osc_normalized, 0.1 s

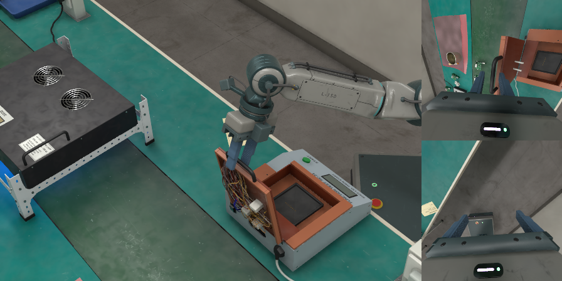R 725 -239 325, 0 0 -100, 0 -100 0, 110. L 604 667 343, 27 27 -93, -65 -65 -38, 32. Camera 488 1674 1394, 12 -71 -70, -99 -11 -6

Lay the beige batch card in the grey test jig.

[0.000, 0.000, 0.000, 0.000, 0.000, 0.000, -1.00, -0.010, -0.011, 0.038, 0.000, 0.000, 0.000, 0.42]
